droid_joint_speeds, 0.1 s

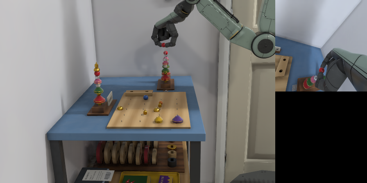R joints -4 2 131 -18 -95 21, 540 -20 950, 7 -2 -100, 90 -42 7, 6, tips 23 37 128, 24 73 130, 8 53 78, -13 50 69. Torso joints 655. Base. Camera 276 1308 1155, 27 -92 -29, -96 -27 -4

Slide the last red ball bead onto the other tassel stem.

[0.18, -0.07, 0.10, 0.12, 0.02, -0.13, 1.00, 0.000, 0.000, 0.000, 0.000, 0.000, 0.000, 0.000, 0.000, 0.000, 0.000, 0.000, 0.000, 0.000, 0.000, 0.000, 0.00]
